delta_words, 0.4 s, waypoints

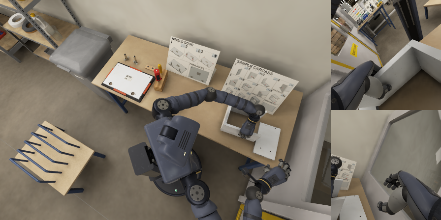R 459 970 92, 44 74 51, 73 -62 27, 49, tips 15 15 124, 21 79 126, 4 79 125, -13 80 121, -28 82 110. L 398 1195 327, 4 100 -1, 52 -2 85, 9, tips 15 -34 124, 20 -59 125, 3 -58 126, -12 -56 122, -28 -54 110. Base. Camera 1282, -10 91 40, 99 11 0

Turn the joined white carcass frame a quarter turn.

R left 1 up 1 tipaway 0 open 1t500500500m500499500l500500500 L left 46 up 49 away 20 tipnear 10 tipright 23 close 9t506456473i500526488m502517492r501508496l500501500 B500500500
